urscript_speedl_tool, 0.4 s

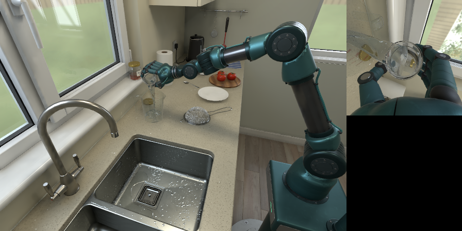R -122 388 902, -84 33 43, -37 -93 0, 66, tips 0 -44 144, 35 27 147, 12 40 147, -12 41 147, -35 36 147. Camera 1519, 0 57 82, 100 0 0

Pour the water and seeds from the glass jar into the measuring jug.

speedl(in_tool([0.020, -0.001, -0.004, -0.17, -0.07, -0.58]), a=5)
rq_move(152)
set_thumb([0.000, 0.000, 0.000])
set_index([0.000, 0.000, 0.000])
set_middle([0.000, 0.000, 0.000])
set_ring([0.000, 0.000, 0.000])
set_little([0.000, 0.000, 0.000])
